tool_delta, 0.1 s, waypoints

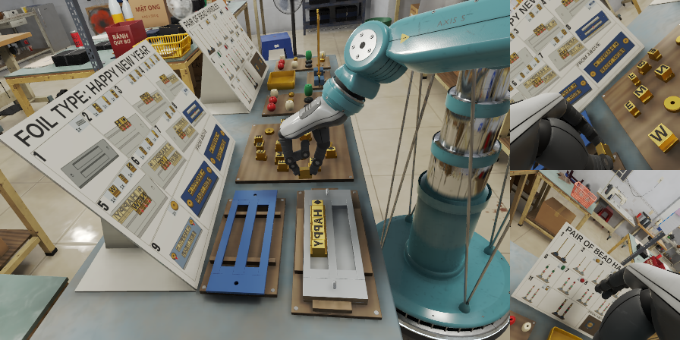R 78 60 954, 0 100 0, -92 0 38, 96, tips 15 -12 123, 21 106 124, 4 106 125. L 48 329 471, -1 100 0, 99 1 -13, 6, tips 15 -32 125, 16 -61 126, 7 -45 64. Base. Camera 379, -7 56 82, 99 13 0

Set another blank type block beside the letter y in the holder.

R500500500 L482500500500500500494t500493498i501507498m500500500 B500500500
